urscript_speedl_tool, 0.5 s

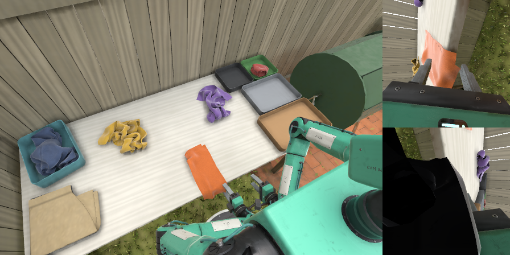R 348 1049 335, -39 47 80, -21 -88 42, 49. L 197 1058 288, -41 37 83, 16 93 -34, 60. Base. Camera 1067, 2 85 53, 100 -2 0

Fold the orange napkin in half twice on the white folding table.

speedl(in_tool([0.000, 0.000, 0.000, 0.00, 0.00, 0.00]), a=5) # right
rq_move(140) # right
speedl(in_tool([-0.001, -0.032, -0.030, -0.01, 0.00, 0.00]), a=5) # left
rq_move(154) # left
set_base([0.000, 0.000, 0.000])
